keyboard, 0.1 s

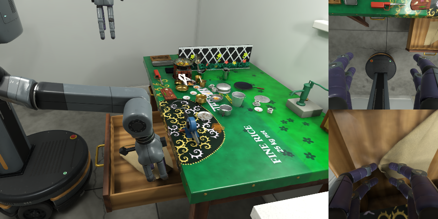R -22 602 531, 19 97 14, -14 -12 98, 29, tips 22 -24 176, 22 23 176, -22 24 176, -22 -24 176. L -265 248 1062, 0 100 0, 20 0 -98, 151, tips 22 88 176, 22 -88 176, -22 -88 176, -22 88 176. Camera 1268, 0 54 84, 100 0 0

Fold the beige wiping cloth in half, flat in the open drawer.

R> a3 r14 w3 k1
